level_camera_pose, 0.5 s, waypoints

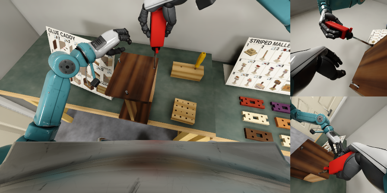R 31 247 338, -1 100 1, -90 -1 44, 33, tips -5 23 121, 18 67 124, 5 75 126. L -77 334 399, 42 65 63, -62 72 -32, 21, tips 15 -29 124, 21 -64 126, 4 -65 125. Base. Head 0 62. Camera 1479, 0 88 47, 100 0 0
R508562335499600501410499544033t500500500i500500500m500500500 L481584350542565563438572468021t500500500i500500500m500500500 B500500500 E500500

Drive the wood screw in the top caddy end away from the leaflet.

R508565334500600500411501545017t523546481i502473490m500479493 Lt500501500
